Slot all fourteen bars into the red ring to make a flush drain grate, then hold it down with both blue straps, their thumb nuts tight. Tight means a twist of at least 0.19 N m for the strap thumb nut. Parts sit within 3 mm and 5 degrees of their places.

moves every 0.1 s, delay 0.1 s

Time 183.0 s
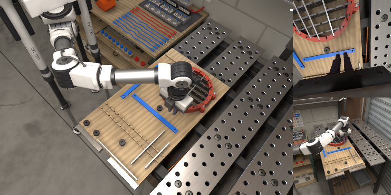C559 R525693348501600500573500432011e434647361

R469502458500501501500
R469505459500501501500
R473513464500501500500
R478521472500501500500
R488522484
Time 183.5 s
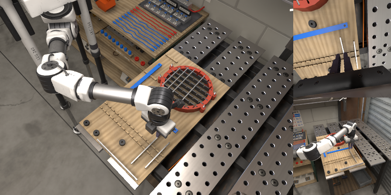C559 R510697327500600500572500431011e425651358

R496518494
R499511499
hold
hold
hold
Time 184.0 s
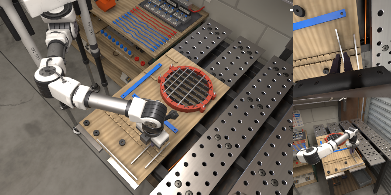C559 R508703324500600500572500430011e423653357

hold
R500504501500501500500
R500508501
R500511500
R500511500
R500510500
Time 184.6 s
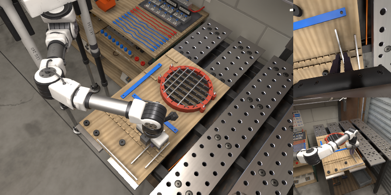C559 R508707324500600500571500430011e423655357

R500507500
hold
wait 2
R500500500500500500489
hold
hold
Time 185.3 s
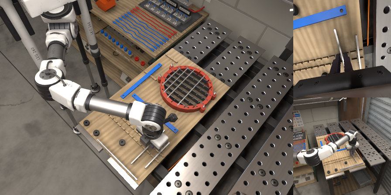C559 R508709324500600500571500430011e423656356

hold
hold
hold
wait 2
R500489500
R501477501
